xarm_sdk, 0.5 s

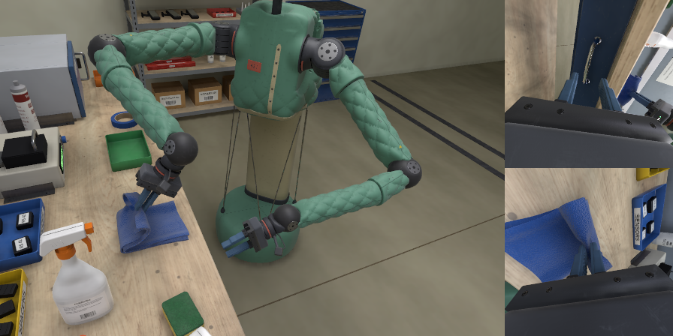R 931 -73 245, 39 -43 -82, 51 -63 58, 8. L 847 156 83, 67 -67 -31, 22 -22 95, 40. Camera 1481 424 913, -76 -25 -60, -36 93 6
right.set_servo_cartesian([930.7, -72.7, 244.5, 144.8, -1.5, 40.1])
right.set_gripper_position(64)
left.set_servo_cartesian([846.7, 156.3, 82.8, 108.2, 0.1, 45.3])
left.set_gripper_position(306)

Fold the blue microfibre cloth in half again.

right.set_servo_cartesian([890.2, -29.0, 194.5, 135.9, -4.5, 37.4])
right.set_gripper_position(36)
left.set_servo_cartesian([846.7, 156.2, 82.7, 108.2, 0.1, 45.3])
